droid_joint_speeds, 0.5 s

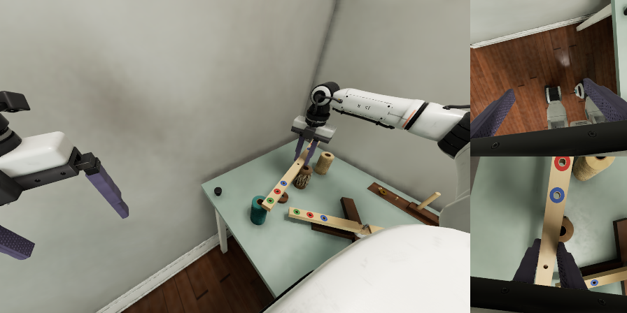R joints 97 79 -97 89 -89 89 -101, 428 -515 158, 1 -1 -100, -94 -35 0, 30. L joints 119 36 -99 107 -65 92 -110, 399 130 297, 0 0 -100, 0 -100 0, 128. Torso joints 347. Base. Head -30 39. Camera 144 -43 567, 67 -39 -63, -50 -87 0

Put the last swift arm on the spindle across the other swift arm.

[0.10, 0.78, 0.02, 0.63, -0.09, 0.12, -0.49, 1.00, 0.00, 0.00, 0.00, 0.00, 0.00, 0.00, 0.00, 0.00, -0.002, 0.000, 0.000, 0.000, 0.00, 0.00]
